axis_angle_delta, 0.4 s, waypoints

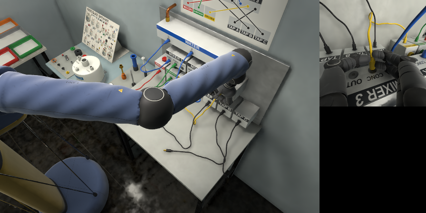R 929 -543 1017, 13 34 -93, -5 94 33, 5, tips 0 -17 159, 15 6 160, -15 15 159. Base. Camera 255 -969 1961, 35 49 -80, 76 -64 -6

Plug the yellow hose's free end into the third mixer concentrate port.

position: 0.7 0.2 0.0; rotation: -0.14 0.08 0.99 1.0; gripper: 0.0; thumb: 0.0 1.3 -0.7; index: 0.0 -1.0 -0.6; middle: 0.0 -0.9 -0.4
base: 0.0 0.0 0.1
